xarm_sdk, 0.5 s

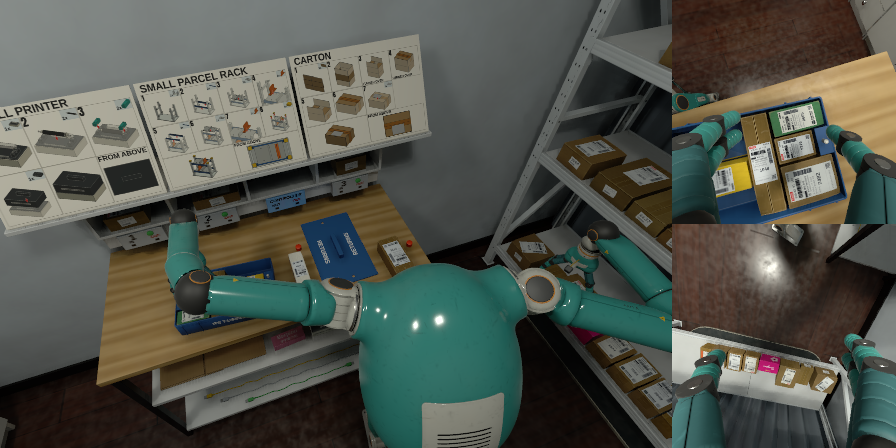R 199 -520 71, 0 0 -100, 87 50 0, 126, tips 0 -75 146, 12 74 147, -12 74 147. L 252 656 154, -43 10 -90, 15 99 3, 94, tips 0 56 145, 12 -56 147, -12 -55 147. Base. Camera -365 265 1084, 67 -5 -74, -11 -99 -3
right.set_servo_cartesian([198.9, -519.5, 71.0, -179.9, 0.0, 120.0])
right.set_gripper_position(850)
right.move_thumb(0.0, -74.9, 145.6)
right.move_index(11.5, 73.7, 146.7)
right.move_middle(-11.5, 73.7, 146.7)
left.set_servo_cartesian([252.4, 655.9, 153.8, 177.8, -26.0, 172.5])
left.set_gripper_position(636)
left.move_thumb(0.0, 55.9, 145.4)
left.move_index(11.5, -55.6, 147.0)
left.move_middle(-11.5, -55.5, 146.8)
base.move(0.0, 0.0, 0.0)

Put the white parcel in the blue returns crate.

right.set_servo_cartesian([198.8, -519.6, 70.9, -179.9, 0.0, 120.0])
right.move_index(11.5, 73.6, 146.8)
right.move_middle(-11.5, 73.6, 146.8)
left.set_servo_cartesian([279.9, 582.0, 148.7, 176.8, -20.8, 177.5])
left.set_gripper_position(496)
left.move_thumb(0.0, 48.4, 145.4)
left.move_index(11.5, -44.9, 146.9)
left.move_middle(-11.5, -43.6, 146.7)
